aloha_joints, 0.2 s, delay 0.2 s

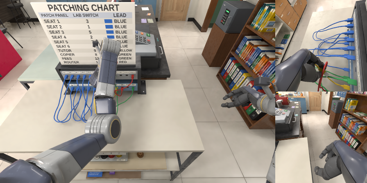R joints 77 36 -41 114 47 -91 34, 458 -367 1061, 28 45 -85, 85 -53 0, 15, tips 15 26 124, 15 68 126, 6 43 74, -10 40 66, -21 39 60. L joints -21 62 21 55 -46 -115 123, 609 181 1010, 36 -11 -93, 54 -78 30, 0, tips 3 -42 123, 22 -54 127, 7 -46 63, -10 -44 56, -22 -42 51. Torso joints 632. Base. Head 0 47. Camera 114 0 1493, 68 0 -73, 0 -100 0
[-0.375, 1.082, 0.370, 0.964, -0.798, -2.012, 2.143, 0.00, 0.003, -0.042, 0.123, 0.022, -0.054, 0.127, 0.007, -0.046, 0.063, -0.010, -0.044, 0.056, -0.022, -0.042, 0.051, 1.340, 0.620, -0.719, 1.988, 0.828, -1.583, 0.587, 0.16, 0.015, 0.026, 0.124, 0.015, 0.068, 0.126, 0.006, 0.043, 0.074, -0.010, 0.040, 0.066, -0.021, 0.039, 0.060, 0.632, 0.000, 0.000, 0.000, -0.001, 0.820]

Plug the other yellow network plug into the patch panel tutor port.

[-0.637, 1.224, 0.886, 0.978, -1.353, -2.017, 1.937, 0.00, 0.017, -0.066, 0.113, 0.020, -0.029, 0.114, 0.007, -0.046, 0.062, -0.010, -0.044, 0.056, -0.021, -0.042, 0.051, 1.340, 0.621, -0.719, 1.988, 0.828, -1.583, 0.588, 0.16, 0.015, 0.025, 0.124, 0.015, 0.068, 0.126, 0.006, 0.044, 0.074, -0.010, 0.040, 0.066, -0.021, 0.039, 0.059, 0.632, 0.000, 0.000, 0.000, -0.004, 0.819]
